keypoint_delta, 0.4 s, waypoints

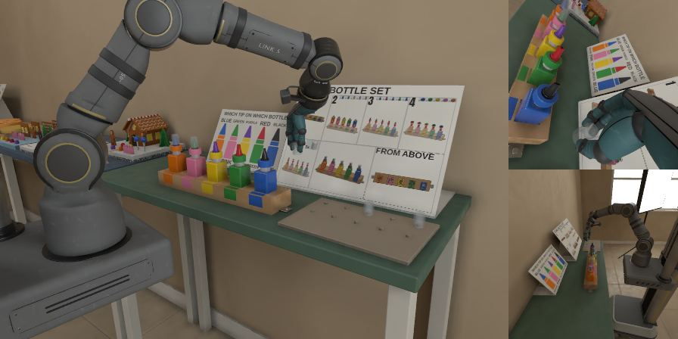R 93 185 824, 1 100 0, -27 0 96, 14, tips 13 26 104, 20 53 105, 6 51 104. Base. Camera 329, -1 28 96, 100 4 0

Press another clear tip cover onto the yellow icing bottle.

R371466567497500514499500486t501513496i499492498m500494497 B500500500
